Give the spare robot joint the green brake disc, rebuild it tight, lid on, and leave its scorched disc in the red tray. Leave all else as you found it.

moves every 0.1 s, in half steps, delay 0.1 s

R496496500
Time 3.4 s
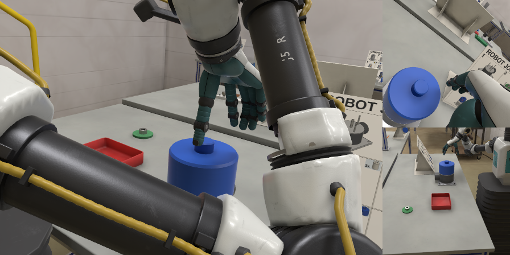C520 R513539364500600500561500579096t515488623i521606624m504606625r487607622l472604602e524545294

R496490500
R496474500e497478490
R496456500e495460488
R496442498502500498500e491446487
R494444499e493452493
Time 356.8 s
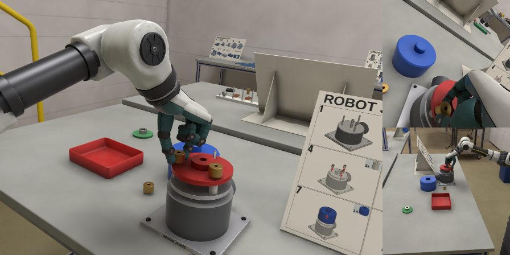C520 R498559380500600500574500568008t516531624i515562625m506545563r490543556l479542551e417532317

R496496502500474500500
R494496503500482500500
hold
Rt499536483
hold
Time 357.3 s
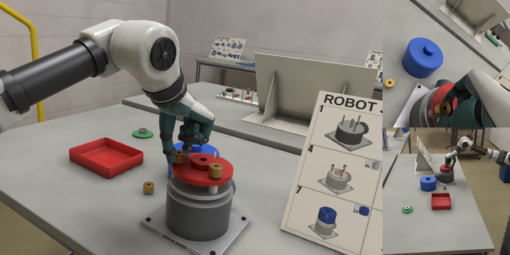C520 R498559379500600499563500578008t519531624i515562625m506545563r490543556l479542551e418531318

hold
R494496503502488500500
R494496503500478500500
R494496503500470500500
R492496505500472500500t496536483
R492494505502480500500
hold
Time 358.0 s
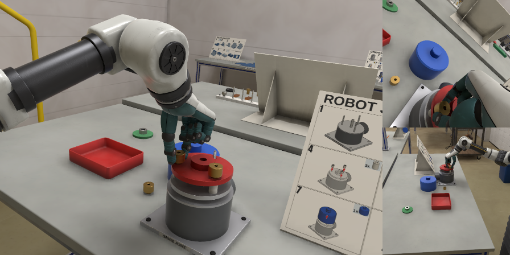C520 R498559379501600499550500586008t522531624i515562625m506545563r490543556l479542551e419530320

hold
Rt493536483i507463480
hold
R492496503500492502500
R492496503500482500500
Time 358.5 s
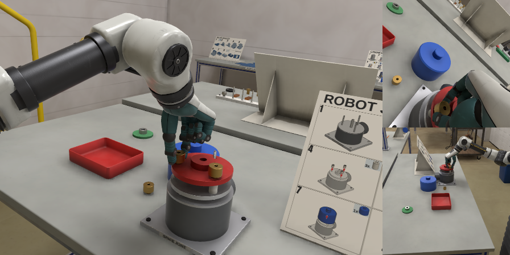C520 R498559379501600500548500588008t522531624i515562625m506545563r490543556l479542551e420530321

R492494505500474500500t491535483
R492494503500470500500
R492494503500474502500
hold
R496494502500494500500
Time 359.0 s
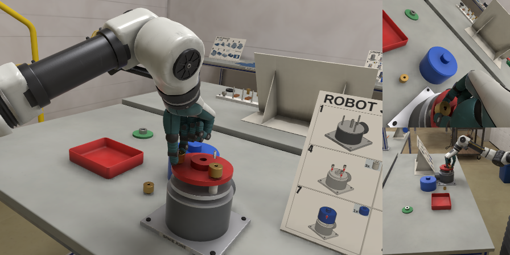C520 R498559380500600500531500595008t516531624i516562625m506545563r490543556l479542551e421530326

R500494498t505536484i505465481
Rt511536484i505468482
Rt514536484
R504494496500490498500t515536484
R503494494498480498500t516537484
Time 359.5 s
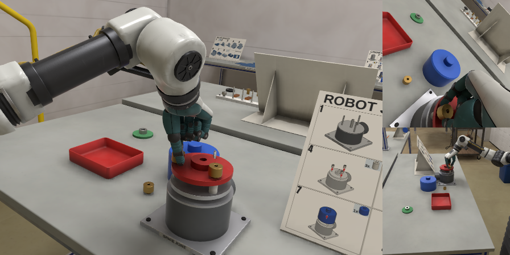C520 R497559380499600500528500596006t503531622i518558624m506545563r490543556l479542551e421530327

R503494494498474498500
R504496496498474498500t516538483
R502496496500484498500
hold
Rt514538483i505469483
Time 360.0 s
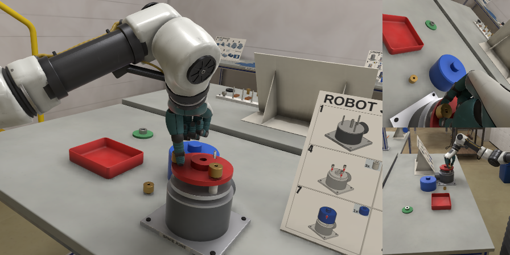C520 R497559380500600500510500599008t508529623i517559624m506545563r490543556l479542551e424528335

Rt514539482
hold
R500496496498494500500
R500496496498484500500t513539481
R500496496500476500500
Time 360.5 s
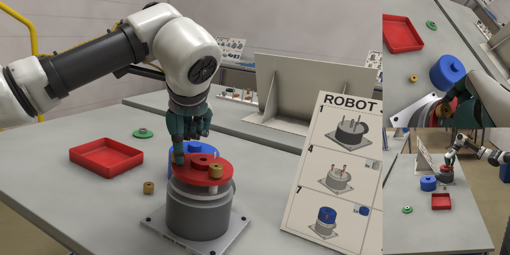C520 R497559380500600500509500600008t510530624i517560625m506545563r490543556l479542551e424528335

R500498496500474498500
R498498496500480498500
R496498498498488500500
Rt507538482
hold
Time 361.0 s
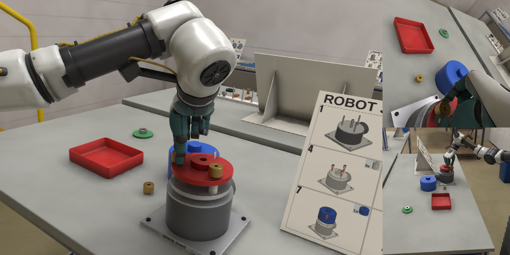C520 R498559380500600500491500600008t516530624i516561625m506545563r490543556l479542551e426522344

hold
Rt503520493i503482493
Rt499500500i500499500
Rt500498500i500502500
Rt500496500i500503500
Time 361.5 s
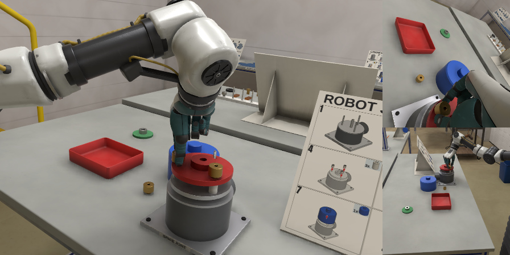C520 R498559380500600500491500600009t517529624i516562625m506545563r490543556l479542551e426522345

Rt500493500i500507500m500500502r500499502l500499501
Rt499494500i500508500m500499505r500498504l500499503
R494494499t498497500i499505500m500498507r500499503l500499503
Ri499501500m500499507r500499506l500498505
Rt499501500m500500506l500499503
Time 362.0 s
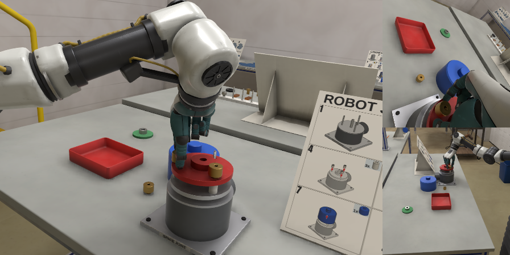C520 R498559380500600500491500600020t516522624i516571625m506543568r490541559l478541554e426522345

Ri500499500r500499505l500500503
R496496498500514498500l500500503
R496496498500536498500r500500502
R496496496500552500500m500500501
R494494499502562500500
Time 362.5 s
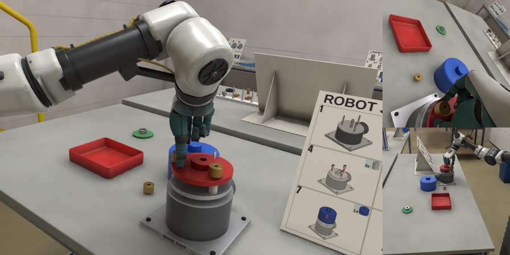C520 R498559379501600499501501600019t515523624i515571625m506543573r490540565l478540559e425526339

R494494501502574500500
R494496503502584500500
R494496503502588500500
R496496502502584500500
R498496502502558500500
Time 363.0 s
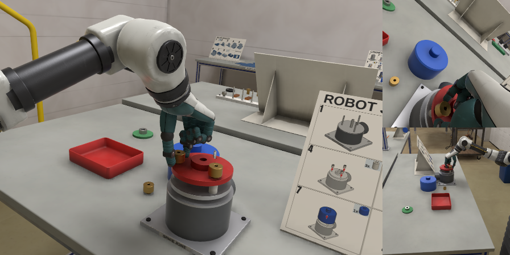C520 R498559380500600499560501580019t515523624i515571625m506543574r490540566l478539559e419531319

R498496502
hold
hold
Rt500504500i500495500
hold
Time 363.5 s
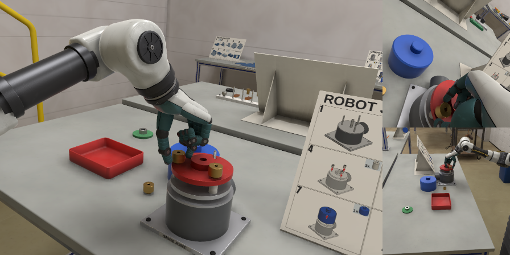C520 R498559380500600500579500562019t515523624i515570625m506543574r490540566l478539559e417533318

Rt500504500i500495500
Rt500503500i500496500
Rt500503500
Rt500501500
Rt500505499i500495498m500500499r500500499l501500499
Rt501510497i502489496m500500497r500500497l501500497
